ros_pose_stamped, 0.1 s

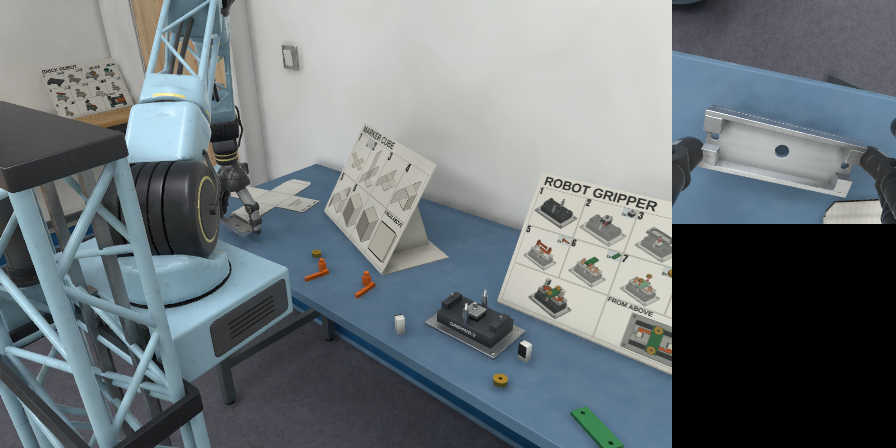R 568 510 64, 1 0 -100, -2 100 0, 129, tips 0 -79 176, 30 95 176, 0 73 179, -30 96 176. Base. Camera -289 -628 717, 67 60 -44, 64 -77 -6
pose: {position: {x: 0.5679, y: 0.5104, z: 0.0636}, orientation: {x: -0.010, y: 1.000, z: 0.001, w: 0.003}}
gripper: {position: 0.1288}
thumb: {thumb_x: 0.0000, thumb_y: -0.0788, thumb_z: 0.1759}
index: {index_x: 0.0303, index_y: 0.0946, index_z: 0.1760}
middle: {middle_x: 0.0000, middle_y: 0.0734, middle_z: 0.1788}
ring: {ring_x: -0.0303, ring_y: 0.0961, ring_z: 0.1760}
base: {forward: 0.0000, left: 0.0000, turn_left: 0.000}

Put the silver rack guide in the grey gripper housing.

pose: {position: {x: 0.5698, y: 0.4678, z: 0.0720}, orientation: {x: -0.010, y: 1.000, z: 0.001, w: 0.002}}
gripper: {position: 0.1139}
thumb: {thumb_x: 0.0000, thumb_y: -0.0580, thumb_z: 0.1795}
index: {index_x: 0.0303, index_y: 0.0945, index_z: 0.1761}
middle: {middle_x: 0.0000, middle_y: 0.0390, middle_z: 0.1798}
ring: {ring_x: -0.0303, ring_y: 0.0963, ring_z: 0.1760}
